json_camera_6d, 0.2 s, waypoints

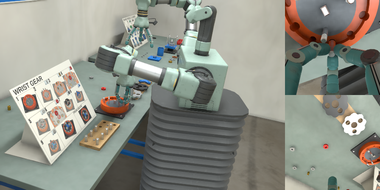R -16 -306 1685, -10 92 39, -4 39 -92, 142, tips 0 -82 147, 71 41 147, -71 41 147. L -92 28 1461, -11 92 39, 25 -35 90, 7, tips 0 11 146, 11 -6 147, -9 -5 146. Base. Camera 676, 11 -91 -39
{"right": {"position": [-0.016, -0.306, 1.685], "rotation": [0.994, 0.113, 0.000, -0.044, 0.387, -0.921], "gripper": 0.142, "thumb": [0.000, -0.082, 0.147], "index": [0.071, 0.041, 0.147], "middle": [-0.071, 0.041, 0.147]}, "left": {"position": [-0.092, 0.028, 1.461], "rotation": [-0.962, -0.193, 0.192, 0.250, -0.352, 0.902], "gripper": 0.007, "thumb": [0.000, 0.011, 0.146], "index": [0.011, -0.006, 0.147], "middle": [-0.009, -0.005, 0.146]}, "base": [0.000, 0.000, 0.000]}

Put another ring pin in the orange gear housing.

{"right": {"position": [-0.016, -0.306, 1.685], "rotation": [0.994, 0.113, 0.000, -0.044, 0.386, -0.921], "gripper": 0.142, "thumb": [0.000, -0.082, 0.147], "index": [0.071, 0.041, 0.147], "middle": [-0.071, 0.041, 0.147]}, "left": {"position": [-0.093, 0.034, 1.463], "rotation": [-0.962, -0.193, 0.193, 0.251, -0.352, 0.902], "gripper": 0.000, "thumb": [0.000, 0.001, 0.141], "index": [-0.001, 0.003, 0.139], "middle": [0.003, 0.002, 0.139]}, "base": [0.000, 0.000, 0.000]}
